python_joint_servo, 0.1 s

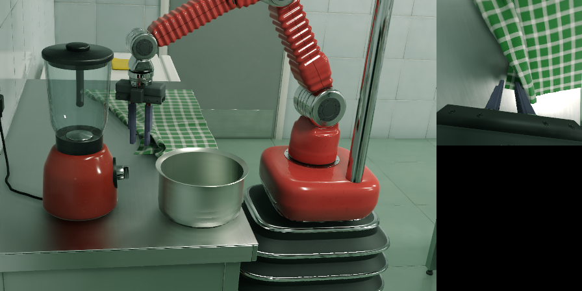R joints -9 23 96 1 61 119, 574 94 37, -1 1 -100, -94 34 1, 30. Camera 690 1697 693, -19 -90 -38, -98 18 7
arm.servo_j([-0.164, 0.401, 1.675, 0.010, 1.072, 2.081])
arm.gripper.move(0.030)

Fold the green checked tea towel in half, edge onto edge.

arm.servo_j([-0.164, 0.403, 1.679, 0.011, 1.067, 2.085])
